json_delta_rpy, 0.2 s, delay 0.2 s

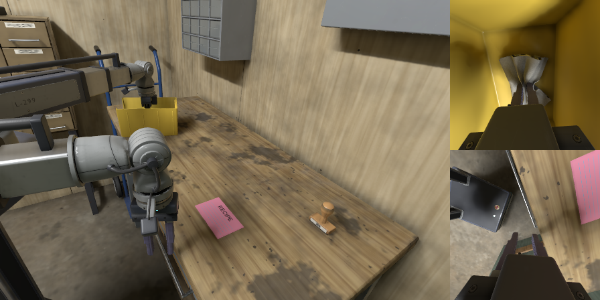R 481 148 924, 0 0 -100, 95 32 0, 30. L 142 712 923, 0 0 -100, 43 -90 0, 8. Camera 665 -145 1356, -18 85 -49, 97 23 6

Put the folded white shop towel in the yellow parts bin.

{"left": {"rotation": {"roll": -0.1, "pitch": 0.0, "yaw": -0.1}, "grip": 0.61}}
